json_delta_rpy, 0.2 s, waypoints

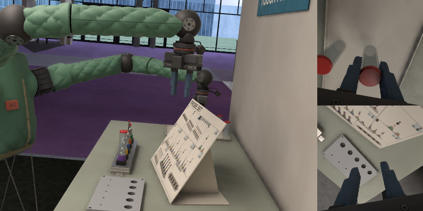R 952 -245 1182, 0 0 -100, 99 -16 0, 34. L 829 599 929, 0 0 -100, 30 -95 0, 28. Base. Camera 1301 -1466 1375, -32 93 -19, 94 34 8

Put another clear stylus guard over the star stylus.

{"right": {"position": {"x": -0.3, "y": -0.2, "z": 0.2}, "rotation": {"roll": 0.1, "pitch": 0.0, "yaw": 0.0}}, "left": {"position": {"x": -5.1, "y": -22.1, "z": 40.2}, "rotation": {"roll": 0.1, "pitch": -0.1, "yaw": 0.0}, "grip": 0.00}}
